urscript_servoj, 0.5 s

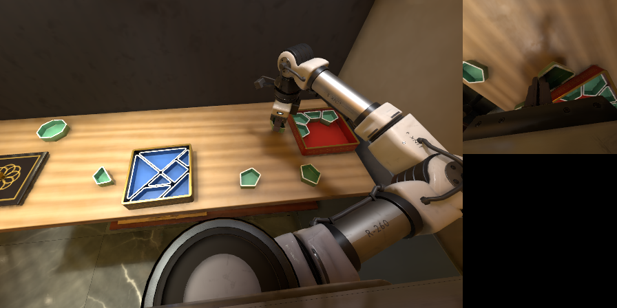R joints 79 93 -83 107 -84 96 -35, 673 -206 89, 0 0 -100, 89 -45 0, 2. Torso joints 609. Base. Head -6 54. Camera 243 -8 551, 59 -6 -81, -10 -99 0
servoj([1.3814, 1.6301, -1.4522, 1.8695, -1.4745, 1.6670, -0.6062])
rq_move(250)
set_torso([0.609])
set_base([0.000, 0.000, 0.0000])
set_head([-0.1040, 0.9419])

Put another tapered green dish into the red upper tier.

servoj([1.4575, 1.6321, -1.4671, 1.6029, -1.5006, 1.6754, -0.9589])
rq_move(254)
